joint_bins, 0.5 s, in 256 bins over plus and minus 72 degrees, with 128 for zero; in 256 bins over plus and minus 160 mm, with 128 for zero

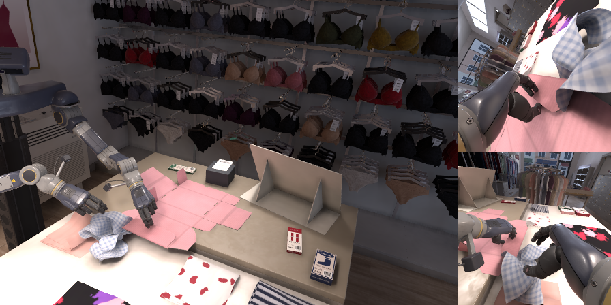R joints 46 68 -73 95 48 -52 63, 619 -113 118, 25 53 -81, 97 -14 21, 57, tips 15 11 124, 24 82 125, 6 83 125, -10 40 66, -21 39 60. L joints 0 59 -35 51 24 -51 -13, 735 24 19, 34 10 -93, -77 60 -21, 26, tips 15 -32 122, 23 -76 125, 6 -72 123, -10 -42 58, -22 -41 53. Torso joints 516. Base. Camera 1460 -783 820, -40 82 -41, 88 46 7

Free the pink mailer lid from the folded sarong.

122 123 126 121 121 133 129 152 128 128 128 128 128 128 128 128 128 128 128 128 128 128 128 128 128 128 128 128 128 128 123 128 139 130 129 122 129 128 122 129 128 128 129 129 127 128 128 128 128 128
